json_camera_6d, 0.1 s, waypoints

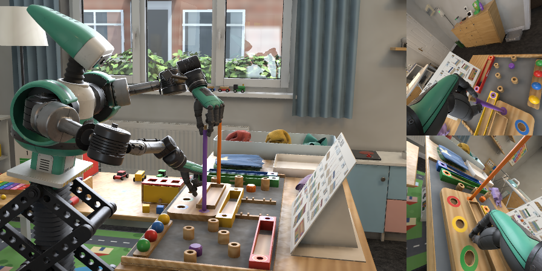R -31 197 1674, 11 96 26, 80 -24 56, 0, tips 8 46 123, 18 48 125, 7 43 74, -10 41 66, -22 39 60. L 8 -13 1483, -2 98 19, -66 -15 73, 7, tips 17 -31 125, 16 -61 126, 6 -45 69, -10 -42 62, -22 -40 56. Base. Camera 549, 1 -98 -19
{"right": {"position": [-0.031, 0.197, 1.674], "rotation": [-0.596, -0.151, 0.788, 0.796, -0.242, 0.555], "gripper": 0.000, "thumb": [0.008, 0.046, 0.123], "index": [0.018, 0.048, 0.125], "middle": [0.007, 0.043, 0.074], "ring": [-0.010, 0.041, 0.066], "little": [-0.022, 0.039, 0.060]}, "left": {"position": [0.008, -0.013, 1.483], "rotation": [-0.751, 0.112, -0.651, -0.660, -0.154, 0.735], "gripper": 0.007, "thumb": [0.017, -0.031, 0.125], "index": [0.016, -0.061, 0.126], "middle": [0.006, -0.045, 0.069], "ring": [-0.010, -0.042, 0.062], "little": [-0.022, -0.040, 0.056]}, "base": [0.000, 0.000, 0.000]}

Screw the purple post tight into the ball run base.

{"right": {"position": [-0.031, 0.202, 1.674], "rotation": [-0.595, -0.152, 0.789, 0.797, -0.237, 0.555], "gripper": 0.000, "thumb": [0.015, 0.042, 0.125], "index": [0.017, 0.051, 0.125], "middle": [0.007, 0.043, 0.073], "ring": [-0.010, 0.041, 0.066], "little": [-0.021, 0.039, 0.060]}, "left": {"position": [0.009, -0.012, 1.483], "rotation": [-0.751, 0.112, -0.651, -0.660, -0.155, 0.735], "gripper": 0.000, "thumb": [0.018, -0.045, 0.122], "index": [0.018, -0.046, 0.123], "middle": [0.006, -0.045, 0.069], "ring": [-0.010, -0.042, 0.062], "little": [-0.021, -0.040, 0.057]}, "base": [0.000, 0.000, 0.000]}
